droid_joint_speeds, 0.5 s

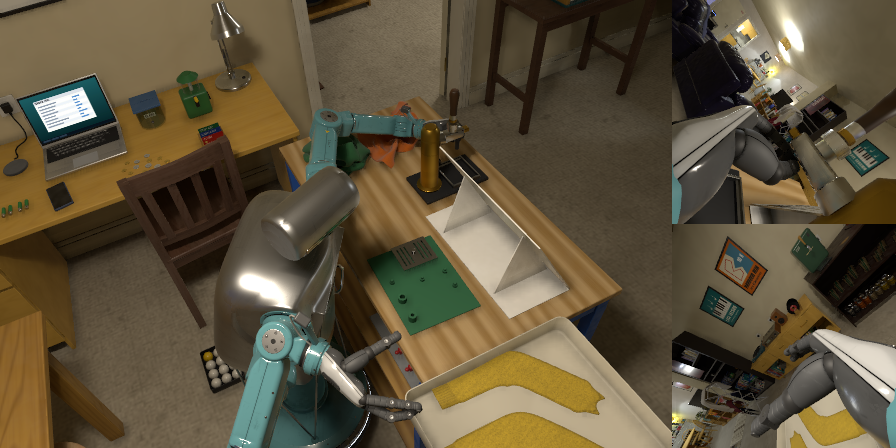R joints 67 92 23 144 -103 96 -19, 408 -358 409, 93 37 0, 35 -89 -29, 96, tips 15 -12 123, 21 106 124, 4 106 125. L joints 103 105 -107 81 -149 -55 -26, 481 565 164, 49 -86 17, -87 -50 -1, 6, tips 15 -30 124, 16 -59 124, 6 -44 66. Torso joints 140. Base. Camera 461 -762 1223, -20 65 -73, 98 18 -11

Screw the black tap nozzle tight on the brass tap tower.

[0.00, 0.01, 0.00, 0.00, 0.01, -0.01, 0.01, 0.00, 0.000, 0.000, 0.000, 0.000, 0.000, 0.000, 0.000, 0.000, 0.000, 0.62, 0.49, -0.28, 0.85, 0.71, 1.13, -1.03, 1.00, 0.000, 0.000, 0.000, 0.000, 0.000, 0.000, 0.000, -0.002, -0.007, -0.001, 0.000, 0.000, 0.000]
